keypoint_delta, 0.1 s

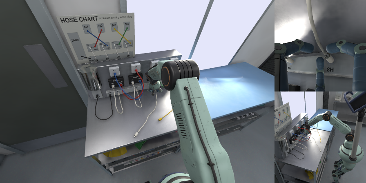R 163 646 669, 25 91 34, -76 -4 65, 28, tips 0 -22 132, 19 12 133, -19 11 133. Base. Head -15 45. Camera 696, 0 71 71, 100 0 0

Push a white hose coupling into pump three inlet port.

R500498499504500497496500503t500500500i500500500m500500500 E499500
